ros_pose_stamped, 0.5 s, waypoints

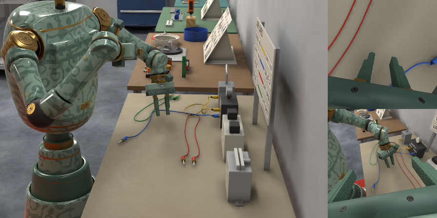R 429 -128 390, -14 90 -40, 97 21 13, 110. L 430 136 91, 26 -27 -93, -73 -68 -1, 31. Base. Camera 1245 -1532 851, -41 83 -37, 90 44 0
right_pose: {position: {x: 0.4292, y: -0.1275, z: 0.3898}, orientation: {x: -0.496, y: -0.674, z: -0.384, w: 0.390}}
right_gripper: {position: 0.1100}
left_pose: {position: {x: 0.4295, y: 0.1355, z: 0.0906}, orientation: {x: 0.900, y: -0.392, z: 0.177, w: 0.074}}
left_gripper: {position: 0.0305}
base: {forward: 0.0000, left: 0.0000, turn_left: 0.000}

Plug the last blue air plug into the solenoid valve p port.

right_pose: {position: {x: 0.4294, y: -0.1275, z: 0.3897}, orientation: {x: -0.496, y: -0.674, z: -0.385, w: 0.390}}
left_pose: {position: {x: 0.3432, y: 0.0478, z: 0.0752}, orientation: {x: 0.710, y: -0.675, z: 0.146, w: 0.139}}
base: {forward: 0.0001, left: 0.0000, turn_left: 0.000}
